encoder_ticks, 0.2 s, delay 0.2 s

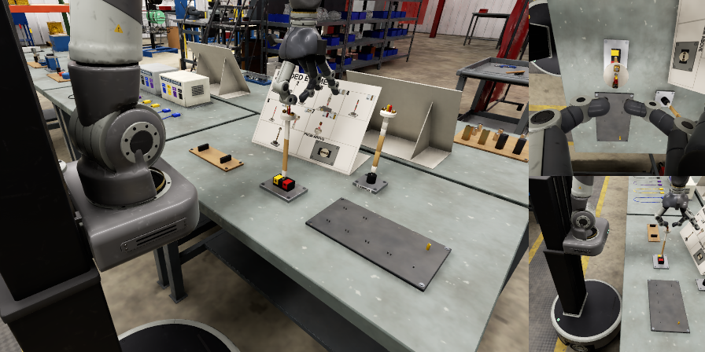R joints -14 3 -13 111 -20 76 -27, 515 11 278, 1 1 -100, 100 10 1, 18, tips 0 -22 157, 30 124 157, 0 20 160, -30 124 157. Torso joints 710. Camera -52 -535 504, 56 66 -50, 77 -64 2
1887,2077,1897,3314,1815,2917,1746,18,0,-22,157,30,124,157,0,20,160,-30,124,157,710

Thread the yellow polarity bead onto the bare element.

1897,2084,1890,3304,1810,2932,1722,17,0,-21,157,30,124,157,0,20,160,-30,124,157,710
